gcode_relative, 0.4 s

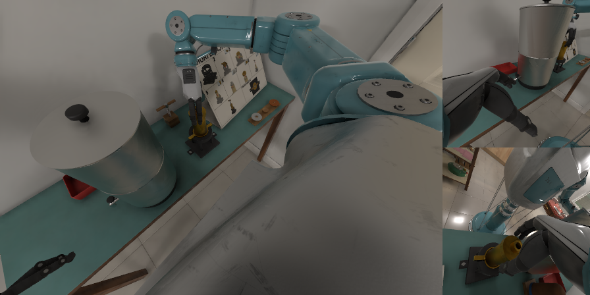R 438 -289 190, 0 2 -100, -73 68 1, 73, tips 15 3 125, 21 91 126, 4 91 125. L 313 205 152, -22 -63 -75, -94 33 0, 96, tips 15 12 123, 21 -106 124, 4 -106 125. Base. Camera 129 -52 569, 35 -40 -85, -76 -65 0

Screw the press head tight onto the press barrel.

T1 G91 G1 X0.0 Y0.3 Z0.5 A-0.1 B0.0 C4.9 S47.2
T1 M100 (thumb) 0.0 12.6 0.0
T1 M100 (index) 0.0 -13.1 0.0
T1 M100 (middle) 0.0 -16.0 0.1
